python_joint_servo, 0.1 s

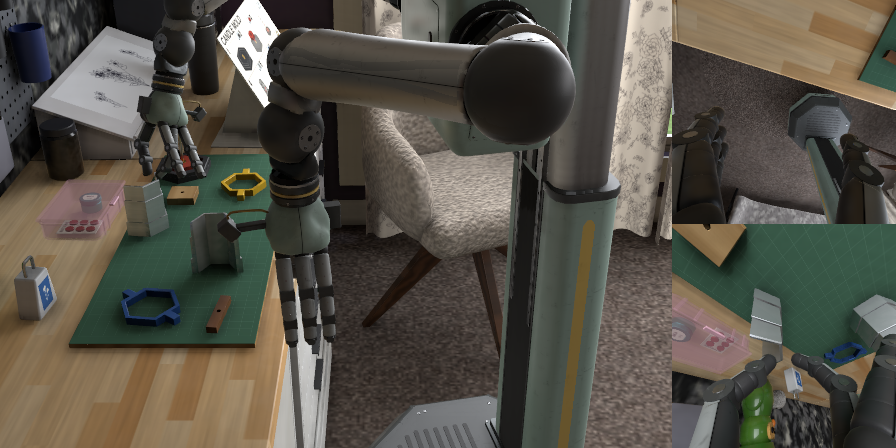R joints 104 60 -117 104 -49 7 4, 583 -266 139, 27 34 -90, -66 74 8, 16, tips 0 -18 144, 23 102 129, 0 16 146, -23 100 132. L joints 137 69 -131 133 -82 14 -120, 379 340 215, 0 0 -100, 0 -100 0, 126, tips 0 76 145, 23 -74 147, 0 -74 147, -23 -74 147. Torso joints 684. Base. Camera 470 1270 841, -13 -86 -49, -99 17 -3
right.servo_j([1.818, 1.043, -2.037, 1.811, -0.849, 0.117, 0.077])
right.gripper.move(0.016)
right.move_thumb(0.000, -0.018, 0.144)
right.move_index(0.023, 0.102, 0.129)
right.move_middle(0.000, 0.016, 0.146)
right.move_ring(-0.023, 0.100, 0.132)
left.servo_j([2.392, 1.202, -2.280, 2.330, -1.439, 0.245, -2.098])
left.gripper.move(0.126)
left.move_thumb(0.000, 0.076, 0.145)
left.move_index(0.023, -0.074, 0.147)
left.move_middle(0.000, -0.074, 0.147)
left.move_ring(-0.023, -0.074, 0.147)
torso.move(0.684)
base.move(0.000, 0.000, 0.000)

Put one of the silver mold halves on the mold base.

right.servo_j([1.816, 1.042, -2.037, 1.808, -0.846, 0.117, 0.075])
right.move_thumb(0.000, -0.018, 0.145)
right.move_index(0.023, 0.102, 0.130)
right.move_ring(-0.023, 0.103, 0.129)
